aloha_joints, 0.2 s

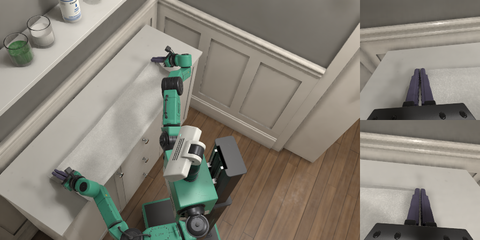R joints 19 120 -134 70 93 67 -121, 20 -804 62, 61 -60 -51, -70 -71 0, 3. L joints 86 5 -101 78 31 -30 -113, 603 -218 61, 63 -64 -44, -71 -70 0, 4. Torso joints 625. Camera 333 463 1517, -21 -49 -85, -96 25 9
[1.508, 0.081, -1.766, 1.358, 0.542, -0.524, -1.964, 0.05, 0.330, 2.090, -2.333, 1.221, 1.628, 1.162, -2.109, 0.04, 0.625]

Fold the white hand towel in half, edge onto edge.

[1.409, 0.030, -1.756, 1.258, 0.403, -0.488, -1.918, 0.02, 0.345, 2.062, -2.285, 1.253, 1.664, 1.101, -2.179, 0.00, 0.625]
